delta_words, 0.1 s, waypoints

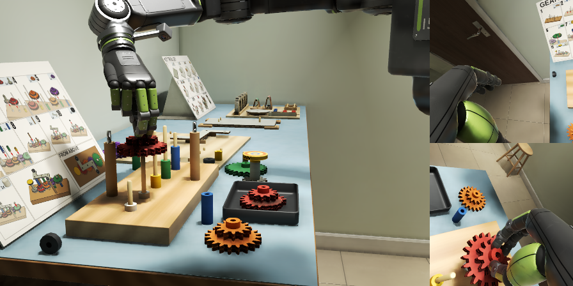R -130 133 766, 0 100 0, 49 0 -87, 14, tips 15 34 123, 23 64 125, 6 62 124, -10 43 56, -22 42 51. L 33 -164 588, 0 100 0, 93 0 36, 96, tips 15 12 123, 21 -106 124, 4 -106 125, -13 -107 122, -28 -104 102. Base. Camera 1108, 0 20 98, 100 0 0

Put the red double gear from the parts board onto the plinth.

R left 2 down 33 away 2 tipaway 0 close 14t501513496i499493498m500494498r500500500l501499500 L right 0 tipaway 0 B500500500
